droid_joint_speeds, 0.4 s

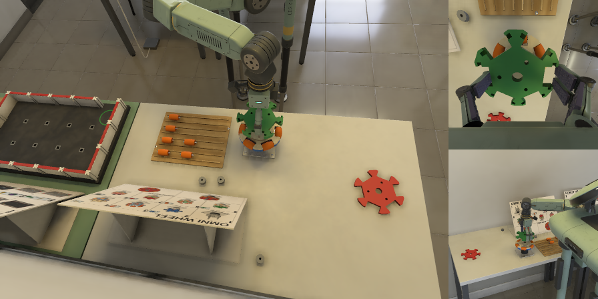R joints 48 112 -83 109 -67 89 152, 674 81 147, 0 0 -100, -100 0 0, 108. Torso joints 614. Base. Camera 1153 135 838, -45 -18 -88, -17 98 -12

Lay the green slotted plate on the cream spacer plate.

[0.00, -0.02, -0.02, 0.01, -0.03, -0.01, 0.01, 0.18, 0.000, 0.000, 0.000, 0.000]
